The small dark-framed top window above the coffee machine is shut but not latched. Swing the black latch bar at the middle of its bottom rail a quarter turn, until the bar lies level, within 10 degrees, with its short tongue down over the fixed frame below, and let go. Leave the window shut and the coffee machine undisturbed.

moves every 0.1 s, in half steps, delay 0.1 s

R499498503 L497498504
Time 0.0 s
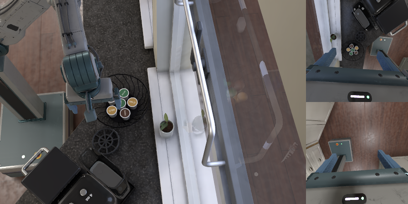C566 R210764313500600500401500490110e180662386 L458714342500600500401500489110e429676427

L506494494495494496500
L517486482489486488500
L533478469484478479500
R496498502 L543472461480472475500
L549466460478470471500
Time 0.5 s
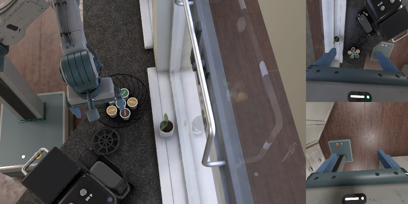C566 R210763313500600500401500490110e180662385 L462712337509599493403508479110e428675425

L552462461475468470500
L554458465476468468500
L554454469474466468500
L556450473474466468500
L556446477474466468500
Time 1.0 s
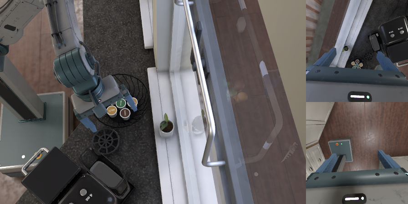C566 R209763313500600500401500490110e180662386 L473705330531593482412521456110e425672424

L555442480477468469500
L555440484477468469500
L553438490477468469500
L552434495474468468500
L549432499474468468500
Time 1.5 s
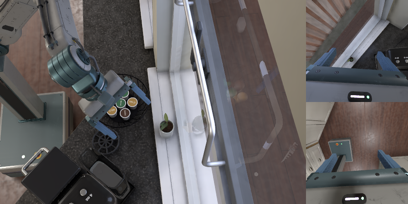C566 R209763313500600500401500490110e180662386 L485693326555581478431528433110e422669421

L549428503474468468500
L547426507476466468500
L544424510476466468500
L540424515477466469500
L537422519475468470500
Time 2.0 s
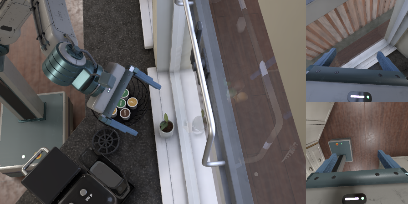C566 R210763313500600500401500490110e180662386 L495679326576562481457527414110e419667418

L536422524475468470500
L531420529476468468500
L527420533476466468500
L523420535476466468500
L520422537477466469500
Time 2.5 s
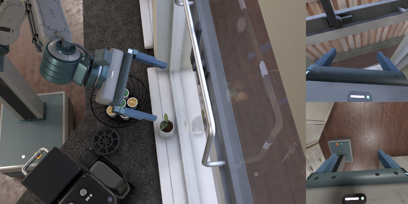C566 R210763313500600500401500490110e180662386 L503662332592539494487516402110e417665415

L514422540477468469500
L510428540478470471500
L505440536481474476500
L503458528487482484500
L500476518493490490500
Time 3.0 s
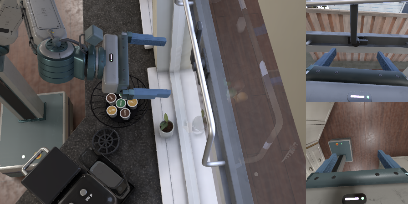C566 R209763313500600500401500490110e180662386 L506649338597522508507502400110e415664412

hold
hold
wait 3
L496496505
hold
L497494506
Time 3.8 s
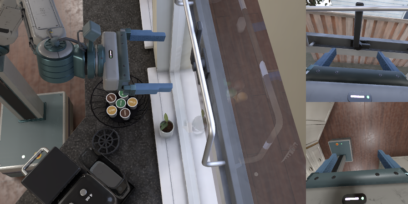C566 R209763313500600500401500490110e180662386 L506647339598520510510500401110e415664412

hold
L497496504
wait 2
L517474507502500490460
L537450510504498482460
L557432513503498476460
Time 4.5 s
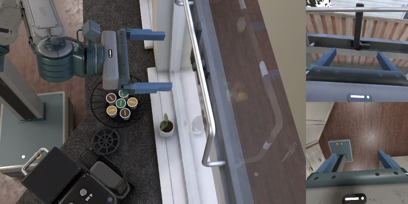C566 R209763313500600500401500490110e180662386 L506646340598518510510500401110e414664412

L563430512504498473500
L560442511503500476500
L553456510502500483460
L540472511501500488478
L527484508
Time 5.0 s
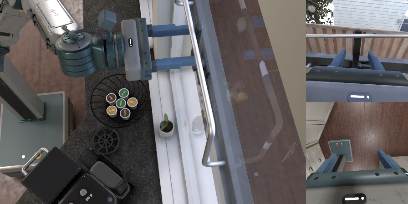C566 R210763313500600500401500490110e180662386 L519634341599503511511500401051e417667405

hold
hold
hold
L497496504500500500460
L497496504500500500460
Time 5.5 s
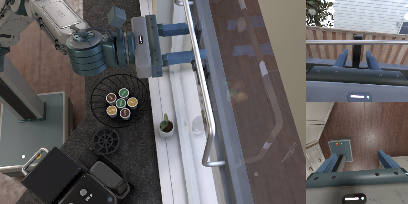C566 R210763313500600500401500490110e180662386 L522633342599500511511500401048e418669403

L497498504500500500473
hold
hold
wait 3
L499496494513500502500
L500496484527500504500
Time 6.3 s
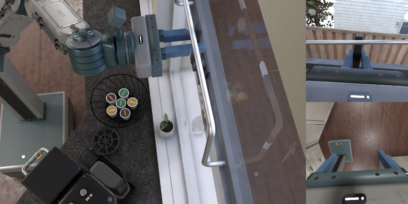C566 R209763313500600500401500490110e180662386 L522633342599500511511500401020e418669403

L503498476541500505500
L503500471548498506500
L502502470549498508500
L503504471551498507500
L503506471548498506500
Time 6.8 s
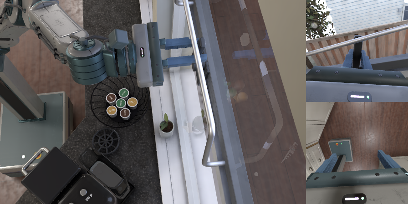C566 R209764313500600500401500490110e180662386 L523633336599500511510531405020e417670396

L504508473548498506500
L502510474548498506500
L502514474550498505500
L503516476550498505500
L503518476550498505500
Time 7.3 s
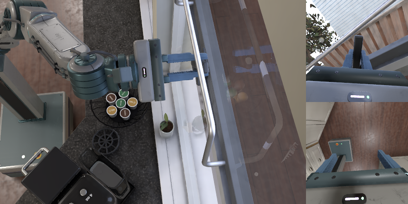C566 R209763313500600500401500490110e180662386 L524636330599501511508563423020e416673388

L502520478550498505500
L503520480550500505500
L501522481550500505500
L502524483551500507500
L501526486551500507500
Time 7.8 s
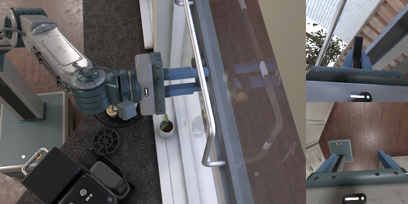C566 R209763313500600500401500490110e180662386 L524640325599501511505587451020e416675383

L501526488551500507500
L502528490551500507500
L501528493551500507500
L500526496547498507500
L499522498540498506500
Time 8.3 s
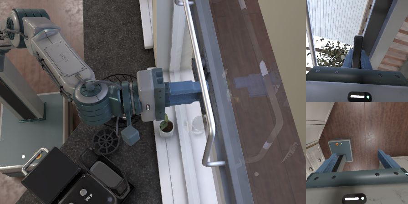C566 R209763313500600500401500490110e180662386 L524647322599500511501599485019e417676383

L500514500527500504500
hold
hold
hold
hold
L499498503503500501521
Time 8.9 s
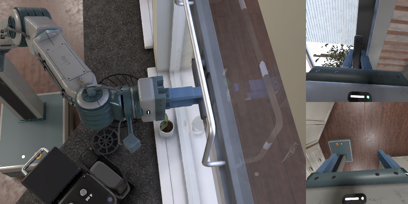C566 R209763313500600500401500490110e180662386 L525649321599500511500600499019e418676384

hold
hold
hold
hold
hold
L481496503
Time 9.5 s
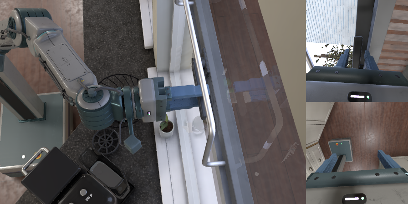C566 R210763313500600500401500490110e180662386 L525649321599501511499600500040e418676384

L453496500
L423506500500500500540
L398520509500500500540
L388536519500500500540
L390548527498500501540
